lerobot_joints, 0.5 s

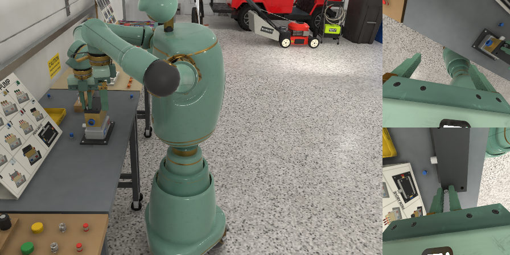R joints 111 2 -95 92 -110 102 152, 419 65 1008, 0 0 -100, -100 9 0, 13. L joints 141 65 -104 128 -103 122 -156, 350 271 1122, 0 0 -100, 5 -100 0, 110. Torso joints 296. Base. Camera 331 1276 1567, -24 -84 -49, -97 25 4
{"right_j1.pos": 110.7, "right_j2.pos": 1.7, "right_j3.pos": -95.1, "right_j4.pos": 91.5, "right_j5.pos": -110.5, "right_j6.pos": 102.3, "right_j7.pos": 152.1, "right_grip.pos": 12, "left_j1.pos": 140.7, "left_j2.pos": 64.9, "left_j3.pos": -103.8, "left_j4.pos": 128.1, "left_j5.pos": -103.4, "left_j6.pos": 121.7, "left_j7.pos": -155.6, "left_grip.pos": 100, "t1.pos": 295.8, "forward.pos": 0.0, "left.pos": 0.0, "turn_left.pos": 0.0}

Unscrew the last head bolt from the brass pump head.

{"right_j1.pos": 111.2, "right_j2.pos": 1.6, "right_j3.pos": -95.6, "right_j4.pos": 91.4, "right_j5.pos": -109.5, "right_j6.pos": 101.6, "right_j7.pos": 143.9, "right_grip.pos": 6, "left_j1.pos": 140.7, "left_j2.pos": 65.0, "left_j3.pos": -103.8, "left_j4.pos": 128.1, "left_j5.pos": -103.4, "left_j6.pos": 121.7, "left_j7.pos": -155.7, "left_grip.pos": 100, "t1.pos": 295.9, "forward.pos": -0.1, "left.pos": -0.1, "turn_left.pos": 0.0}
